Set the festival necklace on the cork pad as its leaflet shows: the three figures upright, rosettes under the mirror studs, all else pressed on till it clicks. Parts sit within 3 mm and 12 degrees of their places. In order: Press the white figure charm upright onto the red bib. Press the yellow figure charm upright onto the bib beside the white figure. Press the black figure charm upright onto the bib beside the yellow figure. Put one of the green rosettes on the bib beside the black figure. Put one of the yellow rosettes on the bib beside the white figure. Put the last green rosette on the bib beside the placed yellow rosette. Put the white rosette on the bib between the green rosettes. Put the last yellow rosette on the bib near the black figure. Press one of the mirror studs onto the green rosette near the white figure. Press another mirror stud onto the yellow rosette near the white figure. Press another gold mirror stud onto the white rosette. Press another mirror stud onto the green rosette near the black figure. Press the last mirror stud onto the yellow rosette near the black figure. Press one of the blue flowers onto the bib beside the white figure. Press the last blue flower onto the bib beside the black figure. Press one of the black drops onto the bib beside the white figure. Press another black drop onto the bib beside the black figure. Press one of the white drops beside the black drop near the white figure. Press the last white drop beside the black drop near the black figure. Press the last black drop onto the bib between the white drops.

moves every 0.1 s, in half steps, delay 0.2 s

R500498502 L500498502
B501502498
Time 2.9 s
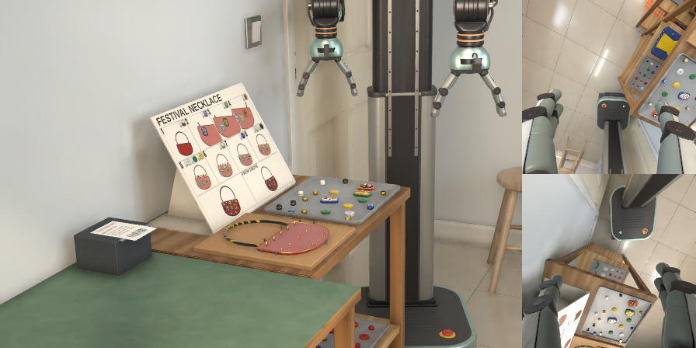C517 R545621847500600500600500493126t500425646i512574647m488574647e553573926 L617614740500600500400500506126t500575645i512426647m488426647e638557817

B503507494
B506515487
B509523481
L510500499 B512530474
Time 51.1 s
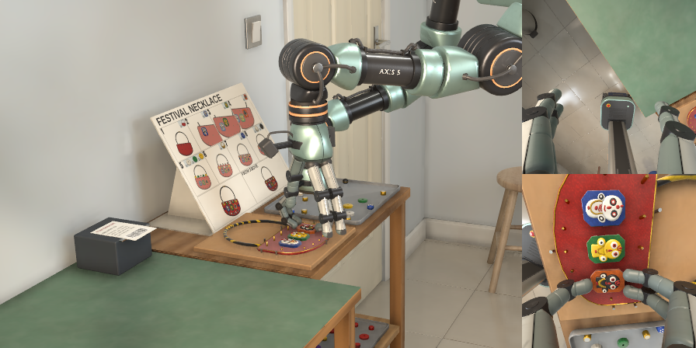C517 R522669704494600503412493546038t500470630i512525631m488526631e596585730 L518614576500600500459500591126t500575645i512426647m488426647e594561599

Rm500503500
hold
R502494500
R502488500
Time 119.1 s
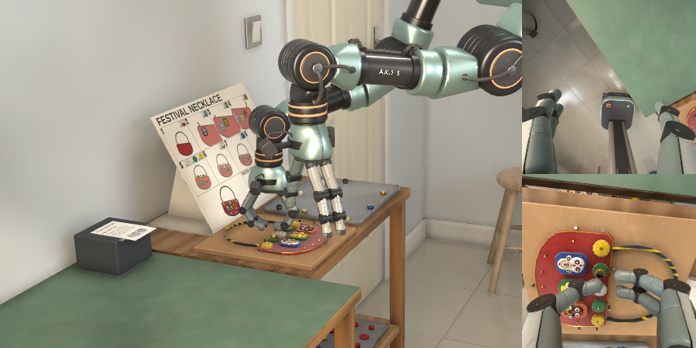C517 R502665697497600501407497536015t500483630i512515630m488515631e578582722 L518614576500600500459500591126t500575645i512426647m488426647e594561599

R542498610500518498500
R544498616498518498500
R542498612498518498500
R544498612500518498500
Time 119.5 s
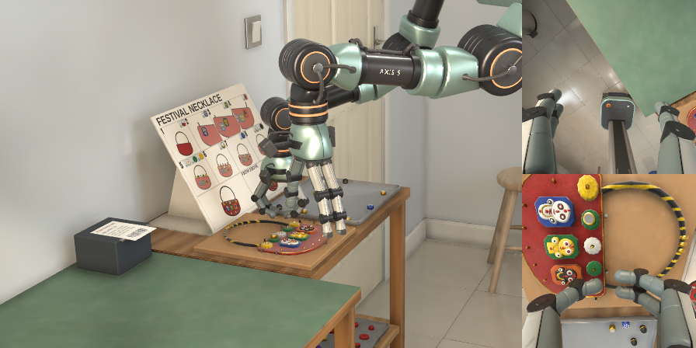C517 R509664715498600501411497545015t500483630i512515630m488515631e583581736 L518614576500600500459500591126t500575645i512426647m488426647e594561599

R542498610500518500500
R544498612500518500500
R542498610498518498500
R544498614498518498500
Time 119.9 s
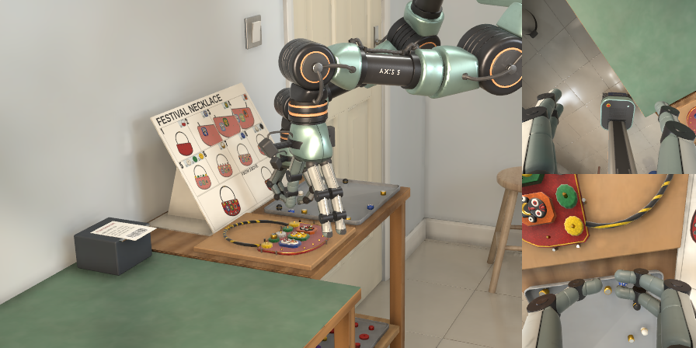C517 R517665738499600501417498556015t500483630i512515630m488515631e590575756 L518614576500600500459500591126t500575645i512426647m488426647e594561599

R542498610500518500500
R540506602500516500500
R537514592500516500500
R528518567500512500500
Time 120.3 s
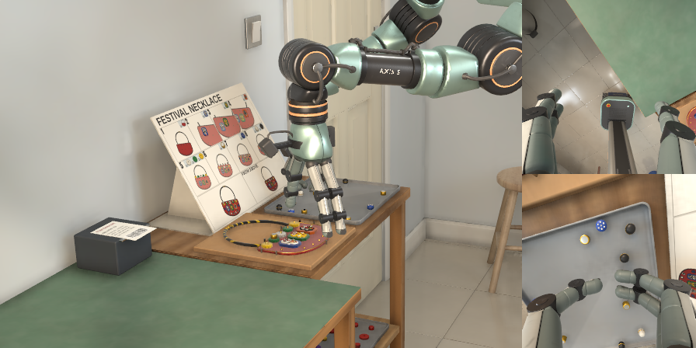C517 R526665761499600500425499566015t500483630i512515630m488515631e593563771 L518614576500600500459500591126t500575645i512426647m488426647e594561599

R518516543500508500500
R511510519
hold
hold
